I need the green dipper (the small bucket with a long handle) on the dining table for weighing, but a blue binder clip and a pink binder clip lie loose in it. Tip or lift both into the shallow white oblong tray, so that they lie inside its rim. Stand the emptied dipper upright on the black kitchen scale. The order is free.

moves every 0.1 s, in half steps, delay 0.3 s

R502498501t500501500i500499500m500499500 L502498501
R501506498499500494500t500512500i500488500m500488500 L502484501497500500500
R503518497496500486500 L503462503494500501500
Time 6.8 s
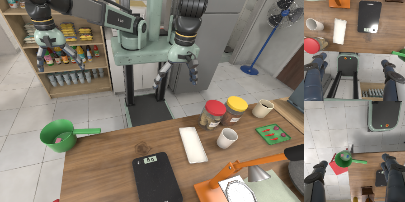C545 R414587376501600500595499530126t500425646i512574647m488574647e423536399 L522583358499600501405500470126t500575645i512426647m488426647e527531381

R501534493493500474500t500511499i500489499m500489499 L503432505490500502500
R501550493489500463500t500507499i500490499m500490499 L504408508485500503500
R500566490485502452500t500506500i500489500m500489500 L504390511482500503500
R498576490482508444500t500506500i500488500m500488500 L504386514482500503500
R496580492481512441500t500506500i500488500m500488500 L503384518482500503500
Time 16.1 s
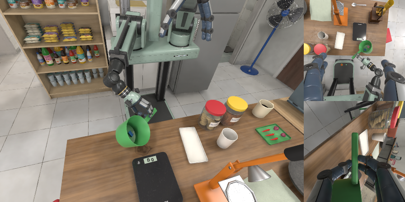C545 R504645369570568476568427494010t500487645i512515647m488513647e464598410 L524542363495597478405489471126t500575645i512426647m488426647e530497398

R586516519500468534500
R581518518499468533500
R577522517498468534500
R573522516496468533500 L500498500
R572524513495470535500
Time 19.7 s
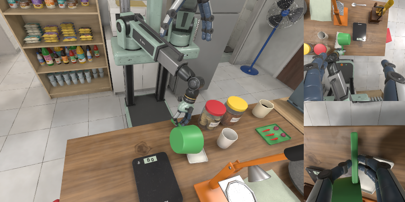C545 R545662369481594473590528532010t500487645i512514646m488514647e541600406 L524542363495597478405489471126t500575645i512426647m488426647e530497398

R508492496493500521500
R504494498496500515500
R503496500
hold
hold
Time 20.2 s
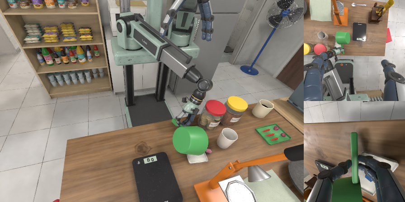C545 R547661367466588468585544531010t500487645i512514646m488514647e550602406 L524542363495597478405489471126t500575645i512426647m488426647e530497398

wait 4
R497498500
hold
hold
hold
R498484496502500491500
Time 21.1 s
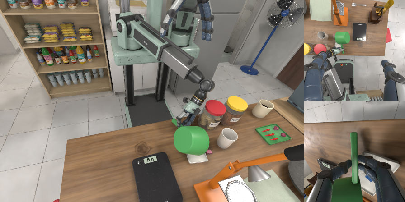C545 R547661367464587468584546530010t500487645i512514646m488514647e551603406 L524542363495597478405489471126t500575645i512426647m488426647e530497398

R495468491504500483500
R493452484507500469500
R492448481510500459500
R492444475514502449500
R490444471516504443500
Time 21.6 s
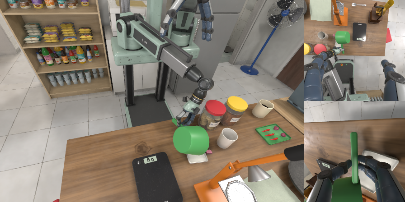C545 R547657366471591470587538531010t500487645i512514646m488514647e546598404 L524542363495597478405489471126t500575645i512426647m488426647e530497398

R488446467515508440500
R488450464515510437500
R489456460512512438500
R486460457512512438500
R483466455510512438500
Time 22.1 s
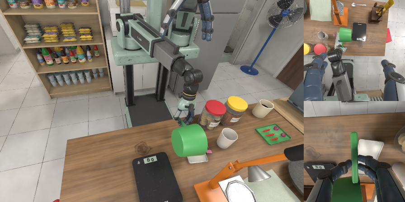C545 R545646360510598481595496530010t500487645i512514646m488514647e526585394 L524542363495597478405489471126t500575645i512426647m488426647e530497398

R478470454508512437500
R476476454508512437500
R473480454508512437500
R471486453505512437500
R468490453504512436500
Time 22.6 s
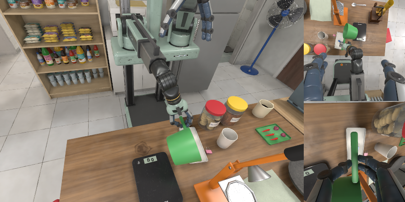C545 R542638350552585486585451519010t500487645i512514646m488514647e503586384 L524542363495597478405489471126t500575645i512426647m488426647e530497398

R467496455504512436500
R467502455502512437500
R467506455501512436500
R464512455500512438500
R463516457498512436500
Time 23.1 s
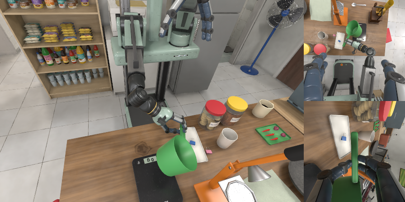C545 R536636340583553484555417510010t500487645i512514647m488513647e482600376 L524542363495597478405489471126t500575645i512426647m488426647e530497398

R463520460497512438500
R465524464496510442500
R466526469497508451500
R470532473497506466500
R473538476498504480500
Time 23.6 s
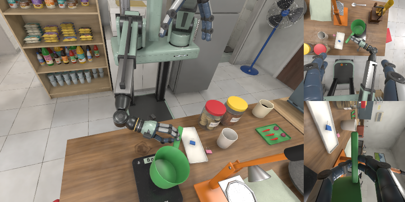C545 R527639330596510476513401508010t500487645i512514647m488513647e469624371 L524542363495597478405489471126t500575645i512426647m488426647e530497398

R484538482
R494532492
R498524499
R500518500
R500514500
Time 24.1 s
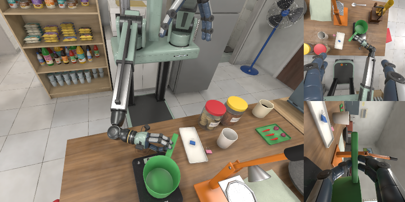C545 R522647326596494473497400509010t500487645i512514647m488513647e465639366 L524542363495597478405489471126t500575645i512426647m488426647e530497398

R502510501
hold
R502502501
hold
Rt500525486m500477488
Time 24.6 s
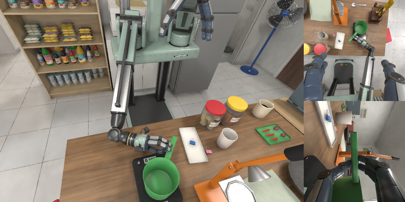C545 R522650326596495473497400509010t500487645i512514647m488514647e465642366 L524542363495597478405489471126t500575645i512426647m488426647e530497398

hold
hold
R498500496506500499500
R498502493510500498500
R499502492510500498500
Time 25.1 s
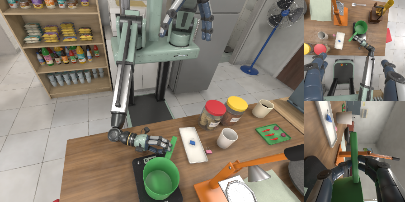C545 R522650326596495473497400509010t500487645i512514647m488514647e465642366 L524542363495597478405489471126t500575645i512426647m488426647e530497398

R501502496507500498500
hold
hold
hold
R500498500500500500500
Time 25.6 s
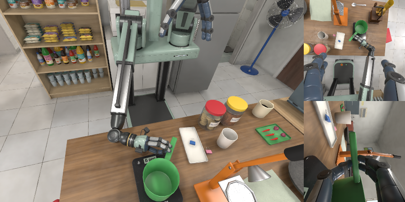C545 R522650325596495473496400505010t500488645i512514647m488515647e465642365 L524542363495597478405489471126t500575645i512426647m488426647e530497398

hold
hold
hold
R500498500500500500500
hold
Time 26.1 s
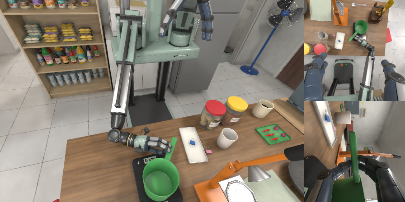C545 R522650325596495473496400505010t500488645i512514647m488515647e465642365 L524542363495597478405489471126t500575645i512426647m488426647e530497398

hold
hold
hold
Rt500513494i500488495m500487495
Rt500501500i500499500m500499500
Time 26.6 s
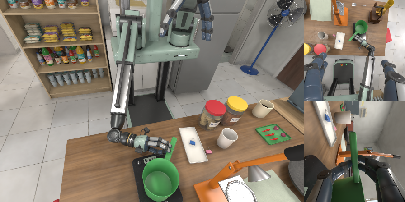C545 R522650325596495473496400505009t500488645i512514647m488515646e465642365 L524542363495597478405489471126t500575645i512426647m488426647e530497398

Rt500498500i500502500m500502500
Rt500496500i500504500m500504500
Rt500489500i500510500m500510500
Rt500481500i500518499m500518499
Rt500485500i500513499m500513499
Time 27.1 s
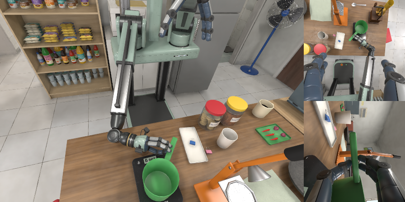C545 R522650325596495473496400505015t500485645i512517647m488517647e465642365 L524542363495597478405489471126t500575645i512426647m488426647e530497398

R502498501t500491500m500507499
Ri500501500m500501500
hold
R489500504503500500500
R467502509
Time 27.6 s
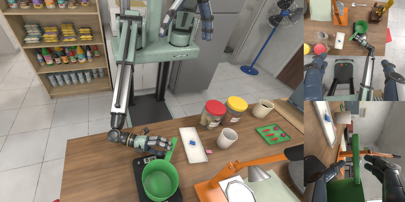C545 R522650325596495473496400505046t500468645i512531646m488531646e465642365 L524542363495597478405489471126t500575645i512426647m488426647e530497398

R440502516
R423496522
R417482525
R421462523
R435446519
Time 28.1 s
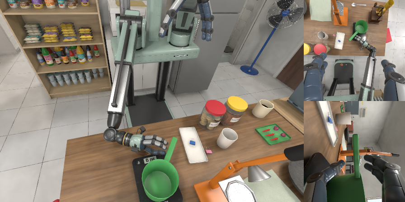C545 R514650327596495473496400504046t500468645i512531646m488531646e458642368 L524542363495597478405489471126t500575645i512426647m488426647e530497398

R456436513
R475444508
R489466504
hold
hold
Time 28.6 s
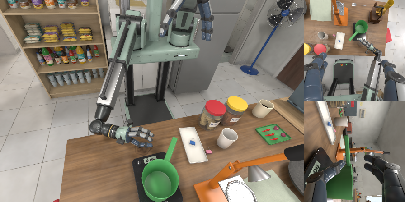C545 R501640330596495473496400504046t500468645i512531646m488531646e447633371 L524542363495597478405489471126t500575645i512426647m488426647e530497398

hold
R497486500 L515516489500508497500t500495500i500506500m500506500
R493472502 L529536474501518493500t500488500i500512500m500512500
R487454503 L547560458502532491500t500488500i500512500m500512500
R485444506 L556576450503540490500t500490500i500511500m500511500
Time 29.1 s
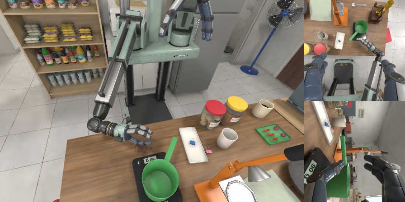C545 R500638331596495473496400504046t500468645i512531646m488531646e447632372 L524542363495597478405489472126t500574646i512427647m488427647e531497398

R484436507 L564586447505544488500t500493500i500511500m500511500
R484436507 L566590448503546487500t500494500i500511500m500511500
R485442506 L568592452503546487500t500495500i500511500m500511500
R489454504 L567594457505546488500t500494500i500511500m500511500
R495472503 L566596461505546488500t500493500i500504500m500504500
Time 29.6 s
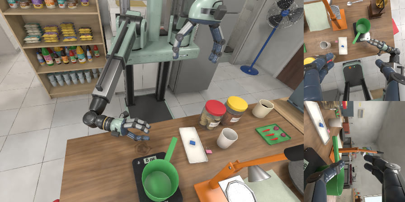C545 R497627332596495473496400504046t500468645i512531646m488531646e444622373 L535559353497598481400497500096t500559646i512446647m488446647e539511387

R499486502 L566598464503546490500t500492500i500504500m500504500
L564600467503546490500t500491500i500503500m500503500
L564600470505546491500t500500499
L563602474505546491500t500491499i500511499m500511499
L563604477506548492500t500498500i500501500m500501500
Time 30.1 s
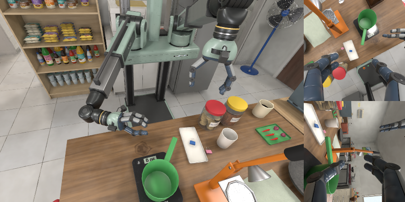C545 R496621332596495473496400504046t500468645i512531646m488531646e443617374 L549580344499599485406505534076t500549646i512455647m488455647e550528378

L561604480505548494500t500499500i500500499m500500499
L558606483505548494500t500500501i500496500m500496500
L556606489505546494500t500499500
L553608492505546494500t500499500
L551608495505546494500
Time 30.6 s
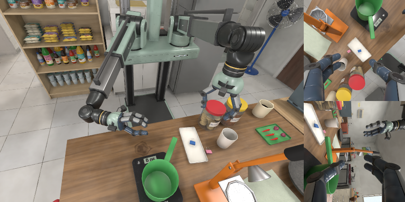C545 R496621332596495473496400504046t500468645i512531646m488531646e443617374 L562603339500599490424507565070t500545646i512458646m488458646e561547371

L549608497505548497500
L544610503505548497500
L540614505505548497500
L536616509505548497500
L530614511505546497500
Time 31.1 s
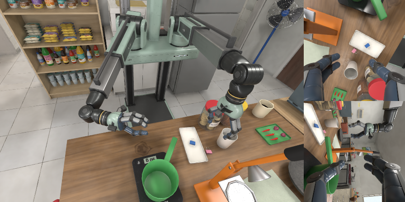C545 R496621332596495473496400504046t500468645i512531646m488531646e443617374 L573627339501600494451506587069t500544646i512458646m488458646e570568368

L523600513506540499500
L514582511503532500500
L506550508503518500500
L502524504
L500504503500502500500
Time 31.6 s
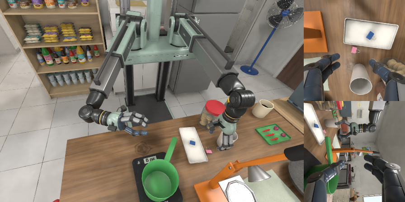C545 R496621332596495473496400504046t500468645i512531646m488531646e443617374 L579650341501600498482503598069t500544646i512458646m488458646e576587367

hold
hold
R500500500 L500498500
R500508500e500510500 L500508500e498510499
R500524500e500526500 L500524500e498526499
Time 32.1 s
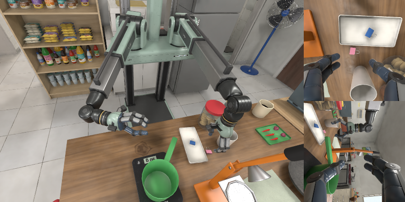C545 R496621332596495473496400504046t500468645i512531646m488531646e443617374 L579653341501600498485502599069t500544646i512458646m488458646e576590368

R500544500e500544500 L500544500e500546497
R502552501e500552500 L500552500e498554499
R502554501e500554500 L500556500e500558500
R502550501e502552501 L502552501e500554500
R500542500e500544500 L502544501e498548499
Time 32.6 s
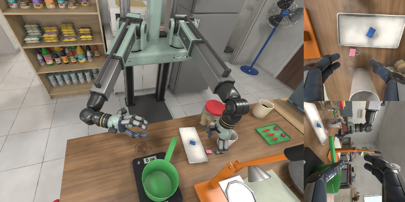C545 R496628332596495473496400504046t500468645i512531646m488531646e443623374 L579659341501600498485502599069t500544646i512458646m488458646e576596367

R500528500e499532502 L502528501e498534499
hold
hold
hold
hold
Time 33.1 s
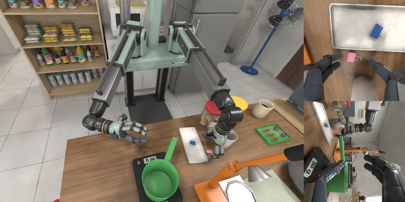C545 R496636332596495473496400504046t500468645i512531646m488531646e443632374 L580668341501600498485502599069t500544646i512458646m488458646e576605368

hold
hold
L499502502
L499506502
L499510502
L499510502
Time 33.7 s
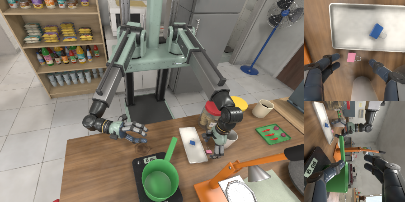C545 R496636332596495473496400504046t500468645i512531646m488531646e443632374 L579668341501600498485502599069t500544646i512458646m488458646e576605368

L499512502
L499512502
L499512502
L499510502
L499506502
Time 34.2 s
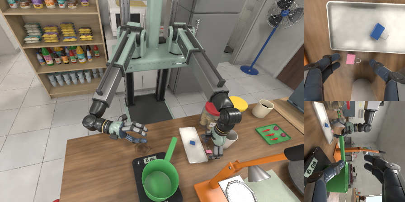C545 R496636332596495473496400504046t500468645i512531646m488531646e443632374 L579671342501600498485502599069t500544646i512458646m488458646e576607368

L500498500
hold
hold
hold
hold
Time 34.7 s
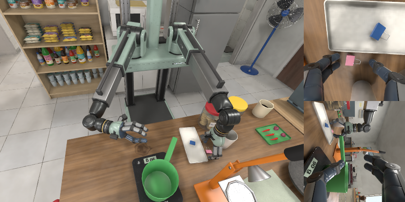C545 R496636332596495473496400504046t500468645i512531646m488531646e443632374 L579672342501600498485502599069t500544646i512458646m488458646e575608367

hold
L500498500t500495500i500505500m500505500
hold
Li500505500m500505500
Lt500495500i500505500m500505500
Lt500495500i500505500m500505500
Lt500495500i500505500m500505500
Lt500495500i500505500m500505500
